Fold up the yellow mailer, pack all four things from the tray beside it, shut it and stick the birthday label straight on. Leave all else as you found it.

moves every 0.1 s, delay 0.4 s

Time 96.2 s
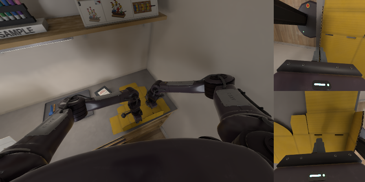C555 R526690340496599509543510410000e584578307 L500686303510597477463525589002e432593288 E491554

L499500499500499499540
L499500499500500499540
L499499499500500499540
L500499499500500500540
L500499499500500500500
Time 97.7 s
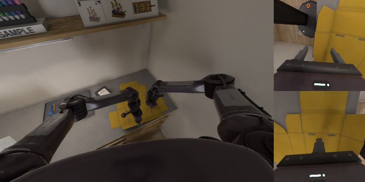C555 R526690340495599509543510410000e585578306 L500685303510597477463525589080e429593287 E491554

R488487480504504502500 L481483498509497495460
R489491480505503502500 L476492501509498493460
R490494479506501502500e500501499 L470502504508499490460
R489496478506500502500 L466506505508499489500
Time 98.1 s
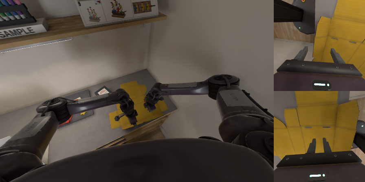C555 R521684331494599515537517409038e589577305 L491677302519598493460514590080e410590281 E491554

R488496479506500502500 L465506505508499489460
R489497478506500502500 L466506505508500489460
R490496479506499502500 L467505506508500489460
R491495479506499502500 L466505505508499489500
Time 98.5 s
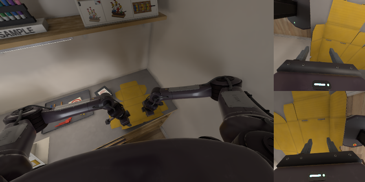C555 R516681322491597524533525409050e589578304 L480675303530595506458508591057e391588267 E491554

R491495480506500503500 L466504505508499489500e483486472
R490495480506500503500 L467504506508499489500
R490497479507500502500 L468506508508499488500
R492503480510500503500 L476511512507499487500
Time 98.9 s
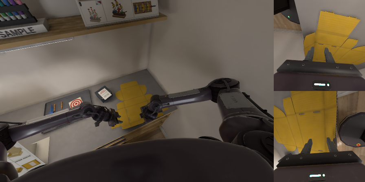C555 R512680315488594531533533412050e590581304 L467677305543589516459504591028e382584254 E491554

R494508481512500505500 L484514516507500486500
R498510483513500505500 L489516518507500485500
R500510486512500504500e445490523 L490515517507500485500
R501506493508500503500e464496511 L494509509504500491500
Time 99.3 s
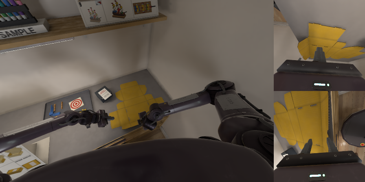C555 R507678305484589542531545416050e586584304 L450681309559576528458500591000e376580242 E491554

Re489500503
hold
hold
hold
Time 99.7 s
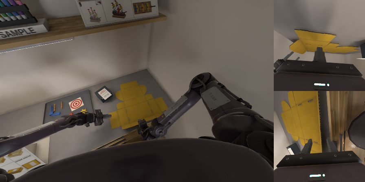C555 R506682299479580556528560425050e570580312 L446687316573559534458500591000e379586244 E491554

hold
L501500500
L502499500
hold
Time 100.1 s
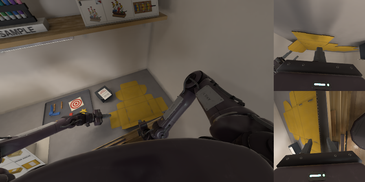C555 R506682298478579558527562426050e567579313 L445687317574558534458500591000e379587244 E491554

L502499499
hold
hold
R499505503
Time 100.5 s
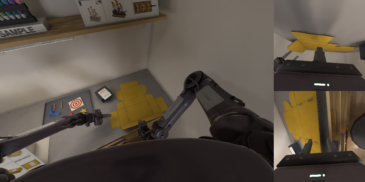C555 R506682298479579558527562426050e567580312 L445687317574558534458500591000e380587244 E491554

R498511507
R498512508501500500500
R499512507
R499512508501500501500
R499511508
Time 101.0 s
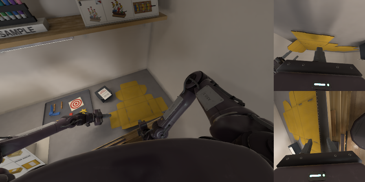C555 R505684299478579558527562426050e567581312 L446687317574558534458500591000e380587244 E491554

R499506504
hold
R501500499
hold
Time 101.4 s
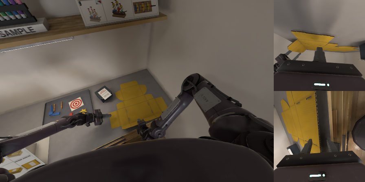C555 R504689303478578559527563427050e564583311 L446687317574558534458500591000e380587244 E491554

R501500499500500500460
R501499499500500500460
R501499499500500500460
hold
R501500499500500500461
hold
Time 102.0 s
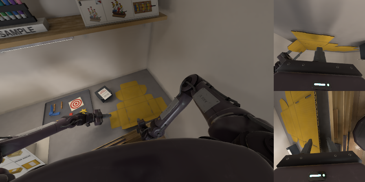C555 R504691304478578559527563427050e564583311 L446687317574558534458500591000e380587244 E491554

hold
hold
hold
hold
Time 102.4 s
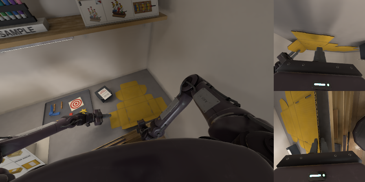C555 R504691304478578559527563427010e565583311 L446687317574558534458500591000e380587244 E491554

hold
hold
R503500499e506502497
Re507503497
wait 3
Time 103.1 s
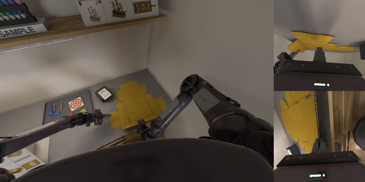C555 R504691304478578559527563427002e565583311 L446687317574558534458500591000e380587244 E491554

R502499498496500498500
R503498496491500497500
R504498495490500496500
R504498495490500496500
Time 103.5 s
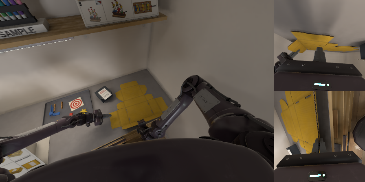C555 R504691304478578559527563427002e566584311 L446687317574558534458500591000e380587244 E491554

R503498495490500496500
R503498495490500496500
R503498494490500496500
R503498494490500496500
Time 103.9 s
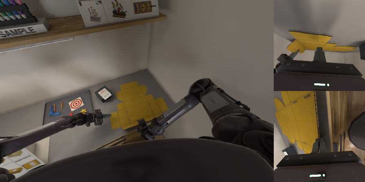C555 R505690303481584551529554421002e577587307 L446687317574558534458500591000e380587244 E491554

R503498494490499496500e499508494
R503499494490499496500
R502500493490499496500
R502500492490499496500
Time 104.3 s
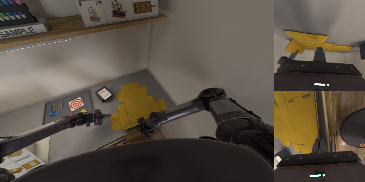C555 R506689300487593535532538413002e587594298 L445687317574558534458500591000e380587244 E491554

R502499492490499496500
R502499492490499496500
R502499493490499496500
R501499492491498496500
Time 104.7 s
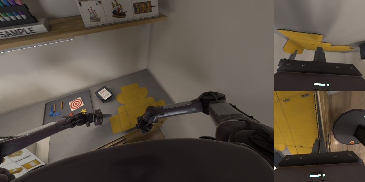C555 R506689299491597523534525409002e585596297 L446687317574558534458500591000e380587244 E491554

R498500489493497497500
R496501485496497498500
R496500482498496499500
R497501483498496499500
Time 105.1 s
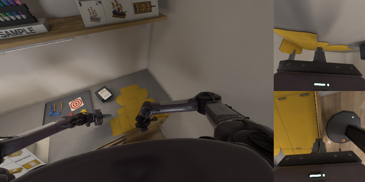C555 R507689295497600507537507407002e580597298 L446687317574558534458500591000e380587244 E491554

R498504490
R500507496499499499500
R502510498
R502511498
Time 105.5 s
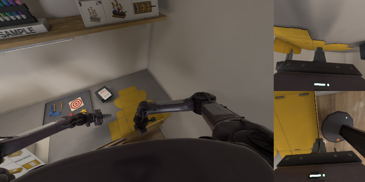C555 R505689289499600501541502409002e577599298 L446687317574558534458500591000e380587244 E491554

R502511498
R501510499
R501510500
R502510501
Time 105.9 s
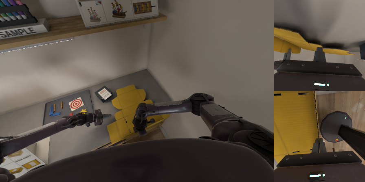C555 R504690288499600501542501409002e576600298 L445687317574558534458500591000e380588244 E491554

R502507501
hold
hold
R501505502
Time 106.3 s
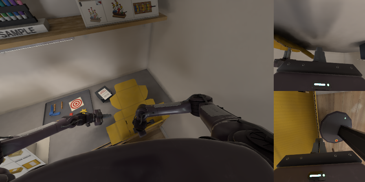C555 R504694288500600500543500410002e575601297 L446687317574558534458500591000e380588245 E491554

R500508503
R500509503
R500508504
R500509504
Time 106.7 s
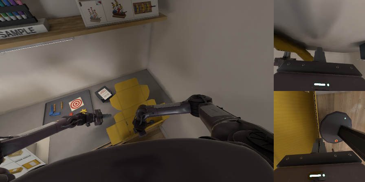C555 R505695287500600500543500410002e575602297 L446687317574558534458500591000e380588244 E491554

R500509505
R500508506
hold
hold
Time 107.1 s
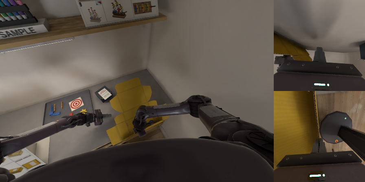C555 R504698288500600500543500410002e575602297 L445687317574558534458500591000e380588245 E491554

hold
hold
hold
hold
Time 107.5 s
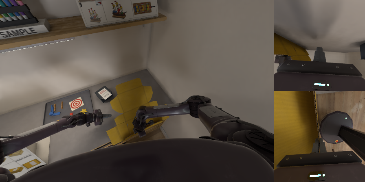C555 R504699288500600500543500410002e574603297 L445687318574558534458500591000e380588246 E491554

hold
hold
hold
hold
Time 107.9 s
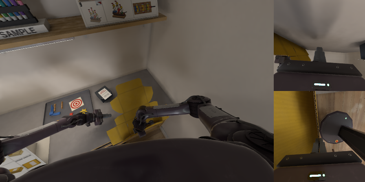C555 R504699288500600500543500410002e574603297 L445687318574558534458500591000e380588245 E491554

hold
hold
hold
hold
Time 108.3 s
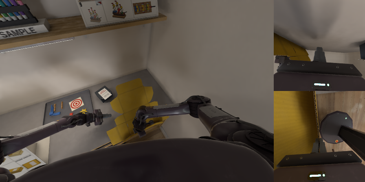C555 R504699288500600500543500410002e574603297 L445687318574558534458500591000e380588245 E491554

hold
hold
hold
hold
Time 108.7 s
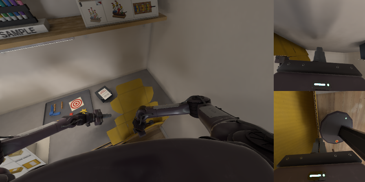C555 R504699288500600500543500410002e574603297 L445687318574558534458500591000e380588245 E491554

hold
hold
hold
R501502503
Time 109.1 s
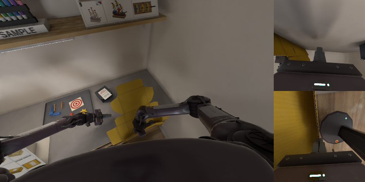C555 R504699288500600500543500410002e574603297 L445687318574558534458500591000e380588245 E491554

R502500502
R502498501
R502497500
R501497501
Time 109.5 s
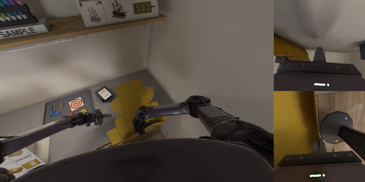C555 R504699288500600500543500410002e574603297 L445687318574558534458500591000e380588245 E491554

hold
hold
hold
L502495497495501499540
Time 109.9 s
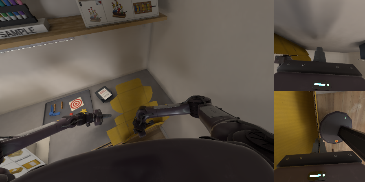C555 R505698287500600499543499410002e575602296 L446687317574558534458500591000e380587244 E491554

L503491494489501499500
L504489493487502499500
L505489493487502499500
L505489493487502499500
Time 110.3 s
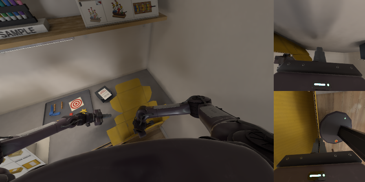C555 R505698287500600499543499410002e575602296 L446687317574558534458501591000e380587245 E491554

L505489493487502499500
L505489493487502499500
L505489493486502499500
L507488494486503499500
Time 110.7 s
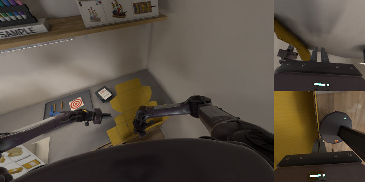C555 R505698287500600499543499410002e575602296 L447683315576561522460517590019e379584247 E491554

L509488495487503500500
L511488495487502499500
L511488495487502499500
L511488496487502499500
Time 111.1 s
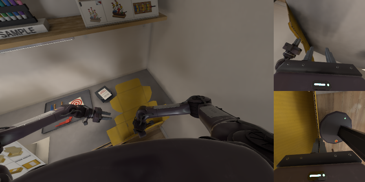C555 R505698287500600499543499410002e575602296 L448678312578563507463536585040e379582251 E491554

L511487496487502499500
L511487496487502499500
L509488496488502499500e510496519
L506492497493501500500
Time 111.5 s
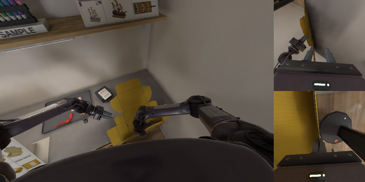C555 R505698287500600499543499410002e575602296 L453673310578561490467555576040e383582258 E491554

hold
hold
hold
L506504498
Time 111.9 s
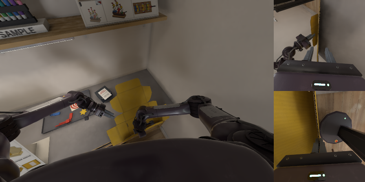C555 R505698287500600499543499410002e575603296 L457668308579557478469568567040e385581263 E491554

L511508496
L512509495
L512508496
L511506496500500500500
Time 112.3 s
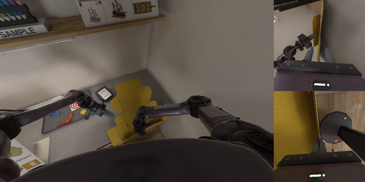C555 R505698287500600499543499410002e575603296 L457667308579557477469569565040e385580264 E491554

L509505497
L508504497
L507503498
L505502498
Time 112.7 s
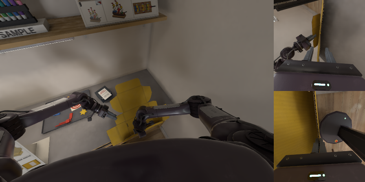C555 R505698287500600499543499410002e575603296 L462671306579557477469569565040e387583265 E491554

hold
hold
hold
L500499500500500500460
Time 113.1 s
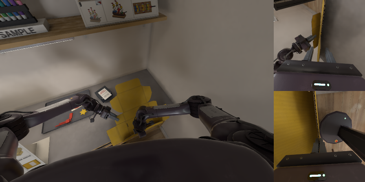C555 R505698287500600499543499410002e575603296 L465673305579557477469569565040e388585265 E491554

hold
hold
hold
hold
hold
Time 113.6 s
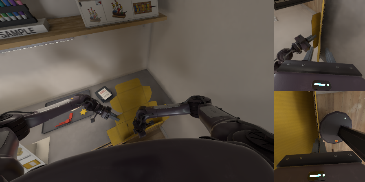C555 R505698287500600499543499410002e575603296 L465674305579557477469569565040e388585265 E491554

hold
hold
hold
hold
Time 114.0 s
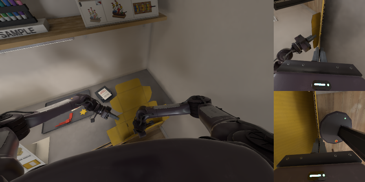C555 R505698287500600499543499410002e575602296 L465674305579557477469569565002e388585265 E491554

R501496501 L498501505503500501500
R501491500 L495503510506500502500
R500488500e500495505 L494504512508500504500
R499488500 L494505509510500505500
R498490499 L494505505510500505500
R497492498 L494506503509500505500
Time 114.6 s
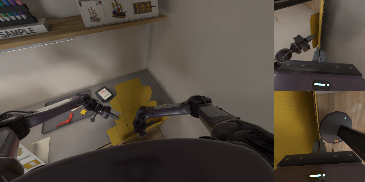C555 R505696287500600500543500410002e575602296 L464674307578559478469567568002e389585265 E491554

R497492498 L495507502508500504500
R497493498 L495507502508500504500
R494494498 L493508501509500505500
R491494497 L491508499510500505500
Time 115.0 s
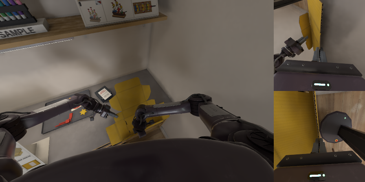C555 R504692286500600500543500410002e575601297 L462676310575565486465557575002e387584263 E491554

R490494497 L489508498511500505500
R489494496 L488508497511500505500
R484495493 L484509494511500505500
R478497491e475500506 L479509491511500506500
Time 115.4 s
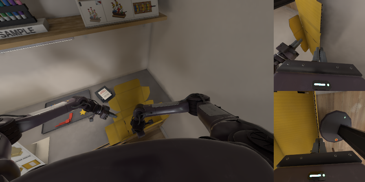C555 R501690286500600500543500409002e573601298 L459680311571570494462546581002e385584260 E491554

R476498490e471495509 L477509489511500505500
R477497490e471492509 L477508489511500505500
R479497489e472492508 L478505489509500504500
R481498489e473492506 L479503489507500504500
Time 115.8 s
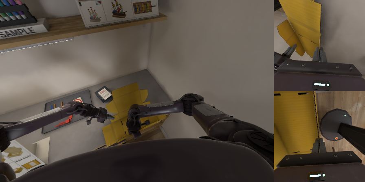C555 R495688284500600500542500409002e567602299 L452684309566575505460530587002e381583254 E491554

R481499489e473492504 L480502489506499503500
R480500490e474496500 L480502488506499503500
R479501490e476501495 L479502488506500503500
R479501490e478503493 L479502487506500503500
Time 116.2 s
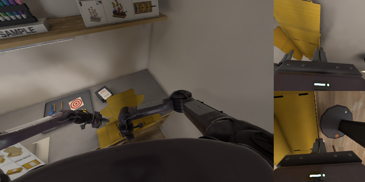C555 R485687280500600501543501410002e554599302 L442687305561578515459516590002e377580245 E491554

R480500489e479503492 L479502488506500503500
R482500490e480502492 L481502489506500503500
R489499493 L488500493
hold
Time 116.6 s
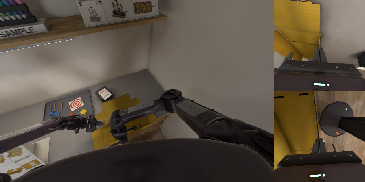C555 R474688275500600500543500410002e540598301 L432688299558578522458506591002e374575237 E491554

hold
R503500500 L502499501501499501500
hold
hold
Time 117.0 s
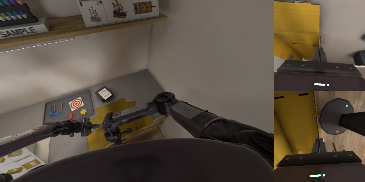C555 R469688273500600501543500410002e535599299 L426689296557579525458501591002e373573234 E491554

R501500499499500500540
R502500499499500500540
R502499499500501500540
R502499499500501500540
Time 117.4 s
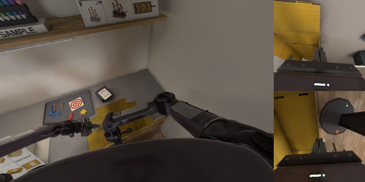C555 R468688273500600500543501410002e535599299 L426689296556579525458501591002e372573233 E491554

R502499499500500500540
R501499499500500500540
R501499499500500500539
hold
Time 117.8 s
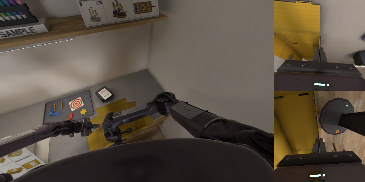C555 R469688273500600500543500410009e535599299 L426689296556579526458501591002e372573233 E491554

hold
hold
hold
hold
